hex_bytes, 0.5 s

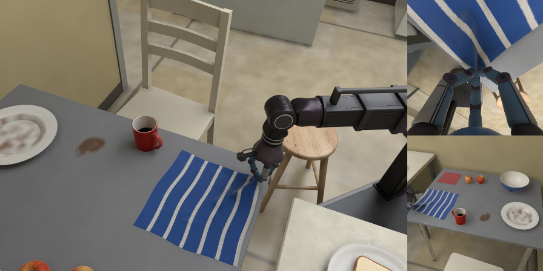R 215 859 632, -4 100 -9, 11 9 99, 2, tips 0 -6 148, 9 7 147, -8 5 148. Camera 897, 4 73 68, 100 -5 0

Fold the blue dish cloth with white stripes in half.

9D98275FAD479AA7DCF34800800800800800800800800800
